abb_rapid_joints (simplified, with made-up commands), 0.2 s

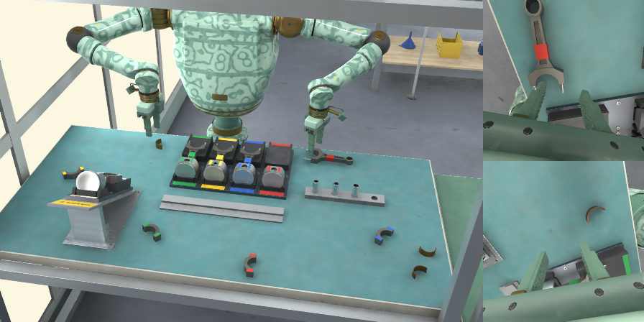R joints 86 51 -101 125 104 -93 24, 359 -199 129, -1 1 -100, -98 18 1, 50. L joints 13 84 -39 130 90 -85 137, 285 372 84, 1 0 -100, 91 -41 0, 52. Torso joints 400. Base. Camera 1961 375 1152, -81 -13 -57, -16 99 1
T_ROB_R: MoveAbsJ [85.9,51.0,-101.3,124.5,103.7,-93.4,23.9], v10, fine, tool0;
T_ROB_R: g_MoveTo 50.3;
T_ROB_L: MoveAbsJ [13.3,83.7,-38.5,129.9,89.9,-85.4,137.0], v10, fine, tool0;
T_ROB_L: g_MoveTo 52.0;
Set_torso [399.7];
Set_base [0.0,0.0,0.0];

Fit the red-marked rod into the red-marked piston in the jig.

T_ROB_R: MoveAbsJ [85.9,50.9,-101.3,124.5,103.8,-93.4,24.0], v10, fine, tool0;
T_ROB_L: MoveAbsJ [8.3,92.9,-40.6,127.6,87.1,-70.0,138.3], v300, fine, tool0;
